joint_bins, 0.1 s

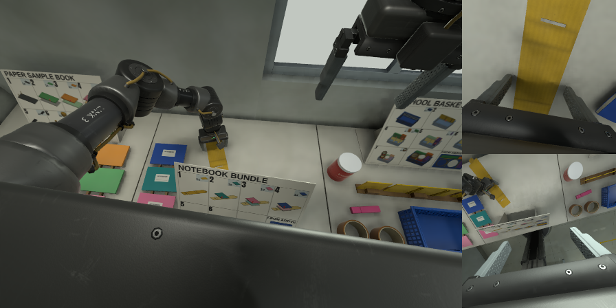R joints 133 27 -84 128 -83 45 -164, 355 -155 573, 0 0 -100, 0 -100 0, 110. L joints 72 7 -125 60 -50 1 -11, 546 152 21, 0 1 -100, -35 94 1, 96. Torso joints 867. Base. Head 9 62. Camera 114 9 784, 46 7 -88, 15 -99 0

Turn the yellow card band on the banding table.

128 128 128 128 128 128 128 255 127 127 128 126 128 129 127 223 128 128 128 128 128 128
